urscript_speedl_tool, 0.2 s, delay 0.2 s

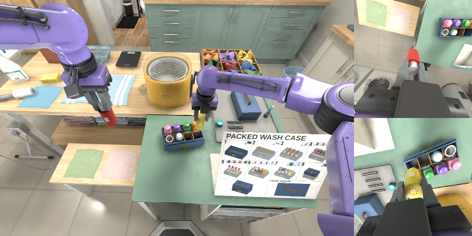R 105 542 428, 0 100 0, -100 0 3, 38. L -220 348 321, 0 100 0, 100 0 0, 23. Base. Head 0 52. Camera 740, 0 79 62, 100 0 0

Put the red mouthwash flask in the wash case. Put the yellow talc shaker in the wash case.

speedl(in_tool([0.002, 0.000, 0.063, 0.01, -0.03, -0.26]), a=5) # right
rq_move(254) # right
speedl(in_tool([0.000, 0.000, 0.000, 0.00, 0.00, 0.00]), a=5) # left
rq_move(255) # left
set_base([0.000, 0.000, 0.00])
set_head([0.00, 0.00])
